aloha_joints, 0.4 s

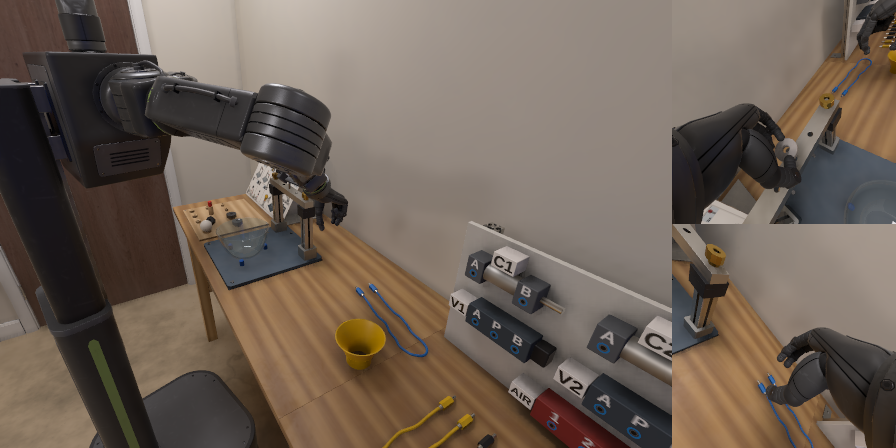R joints 94 85 -124 132 31 -49 71, 410 -309 215, 0 0 -100, 100 2 0, 35, tips 13 16 104, 20 63 105, 5 63 105, -8 34 55, -18 33 50. L joints 87 27 -104 90 93 -39 23, 519 -17 247, -29 -16 -94, -71 69 10, 14, tips 14 -19 91, 14 -55 92, 5 -37 57, -8 -34 51, -18 -34 46. Torso joints 850. Base. Camera -139 -853 590, 65 62 -44, 69 -72 2
[1.520, 0.476, -1.820, 1.576, 1.617, -0.683, 0.406, 0.17, 0.014, -0.019, 0.091, 0.014, -0.055, 0.092, 0.005, -0.037, 0.057, -0.008, -0.034, 0.051, -0.018, -0.034, 0.046, 1.649, 1.482, -2.168, 2.309, 0.546, -0.856, 1.235, 0.43, 0.013, 0.016, 0.104, 0.020, 0.063, 0.105, 0.005, 0.063, 0.105, -0.008, 0.034, 0.055, -0.018, 0.033, 0.050, 0.850, 0.000, 0.000, 0.000]

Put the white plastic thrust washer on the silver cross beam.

[1.485, 0.461, -1.854, 1.541, 1.627, -0.631, 0.377, 0.13, 0.014, -0.021, 0.090, 0.015, -0.052, 0.090, 0.005, -0.037, 0.057, -0.008, -0.035, 0.050, -0.018, -0.034, 0.045, 1.648, 1.482, -2.168, 2.309, 0.545, -0.856, 1.236, 0.43, 0.013, 0.016, 0.104, 0.020, 0.063, 0.105, 0.006, 0.062, 0.105, -0.008, 0.034, 0.054, -0.018, 0.032, 0.049, 0.850, 0.000, 0.000, 0.000]
